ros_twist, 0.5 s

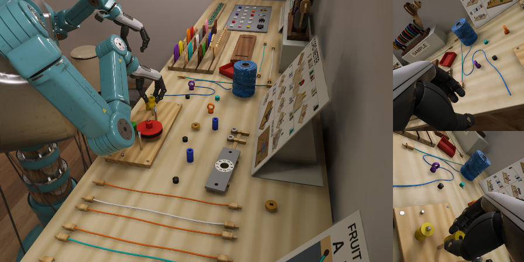R 387 -51 81, 0 0 -100, 99 -11 0, 13, tips 16 31 124, 21 56 125, 4 62 125. L 425 188 163, 0 -1 -100, -96 29 0, 32, tips 15 -23 124, 22 -70 125, 4 -71 125. Base. Camera 79 -971 643, 37 72 -59, 88 -47 -1

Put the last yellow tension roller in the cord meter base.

right_twist: {linear: {x: 0.000, y: 0.000, z: -0.008}, angular: {x: 0.00, y: 0.00, z: 0.00}}
right_gripper: {position: 0.001}
right_thumb: {thumb_x: 0.000, thumb_y: 0.000, thumb_z: 0.000}
right_index: {index_x: 0.000, index_y: 0.000, index_z: 0.000}
right_middle: {middle_x: 0.000, middle_y: 0.000, middle_z: 0.000}
left_twist: {linear: {x: 0.000, y: 0.000, z: 0.000}, angular: {x: 0.00, y: 0.00, z: 0.00}}
left_gripper: {position: 0.032}
left_thumb: {thumb_x: 0.000, thumb_y: 0.000, thumb_z: 0.000}
left_index: {index_x: 0.000, index_y: 0.000, index_z: 0.000}
left_middle: {middle_x: 0.000, middle_y: 0.000, middle_z: 0.000}
cmd_vel: {linear: {x: 0.000, y: 0.000}, angular: {z: 0.000}}
